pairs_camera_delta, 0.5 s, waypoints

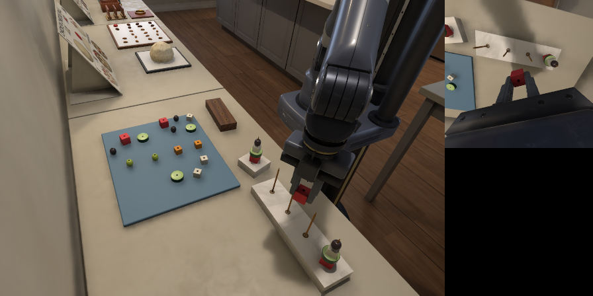R 161 88 545, -5 75 66, 81 42 -41, 26. Base. Camera 590, 5 -75 -66

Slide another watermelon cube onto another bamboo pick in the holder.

position x=+35 y=+23 z=+5 rotation rx=+0.0 ry=+0.1 rz=-0.2 grip=-3
